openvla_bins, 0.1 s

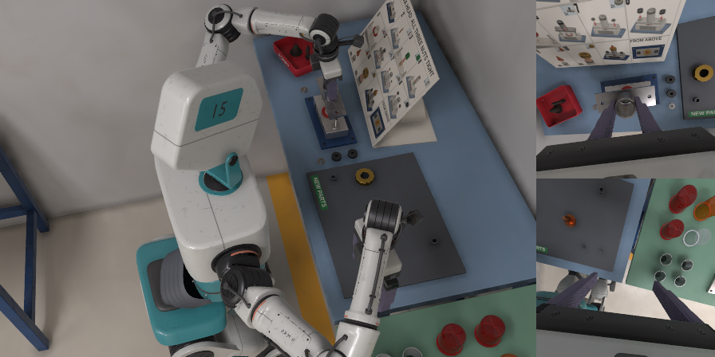R 228 224 1376, 4 59 81, 32 76 -57, 128. L 178 -255 1772, 14 45 88, 21 85 -47, 41. Base. Camera 1425, -4 -59 -81

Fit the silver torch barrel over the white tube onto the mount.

128 128 128 128 128 128 255 128 129 130 128 128 128 63 128 128 128
